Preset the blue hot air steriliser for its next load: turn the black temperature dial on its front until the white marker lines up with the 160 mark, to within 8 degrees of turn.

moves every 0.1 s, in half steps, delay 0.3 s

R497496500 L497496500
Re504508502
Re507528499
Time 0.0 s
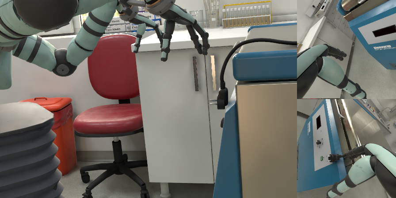C514 R516535492499600501587500549081t513490603i518589604m503589605e462498414 L497543597500600500413500451081t513510603i518411604m503411605e425549606

Re512542503
Re512546506
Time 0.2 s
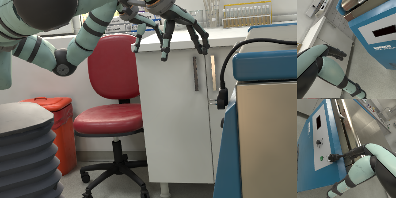C514 R516535492499600501587500549081t513490603i518589604m503589605e462498414 L497543597500600500413500451081t513510603i518411604m503411605e425548606

R491502507496496498500t500505501i500495501m500494500e513532507 L496498501
R482510519489488496500t500511501i500489501m500489500e516498510 Le503504498
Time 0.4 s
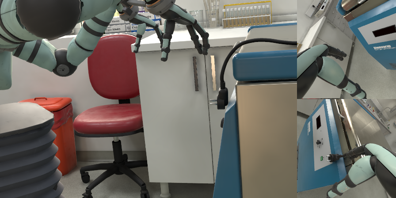C514 R516535492499600501587500549081t513490603i518589604m503589605e463501414 L497543597500600500413500451081t513510603i518411604m503411605e425549606

R475516530483482495500i500488501m500488500e521464517
R472522538478476495500t500513500i500488500m500488500e529452523
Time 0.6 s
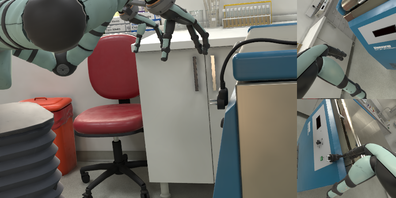C514 R516535492499600500587500550081t513490603i518589604m503589605e464506414 L497543597500600500413500451081t513510603i518411604m503411605e425548606

R470526539477474493500t500502500i500499500m500499500e537470530
R473528540477474493500t500514500i500492500m500495500e546508538 Le500498503
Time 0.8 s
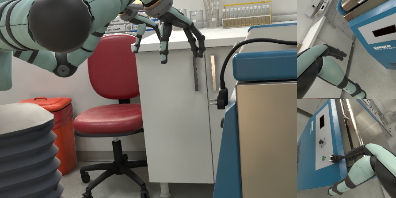C514 R514537494501600495584502555072t513497605i518581606m503582605e466507415 L497543597500600500413500451081t513510603i518411604m503411605e425549606

R478528540475472494500t500504500i500497500m500496500
R481530541475472494500
